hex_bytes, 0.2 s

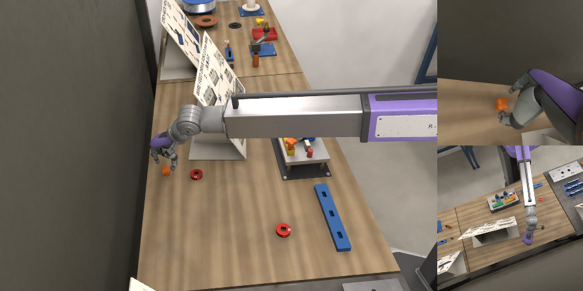R -205 784 802, 0 100 0, -86 0 51, 24, tips 15 17 122, 15 77 123, 6 36 87, -9 31 78, -18 32 70. Base. Camera 834, -3 67 75, 100 5 0

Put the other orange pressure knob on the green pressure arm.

80080282C800800800BF2800800800800800800800800800800800800800800800800800800
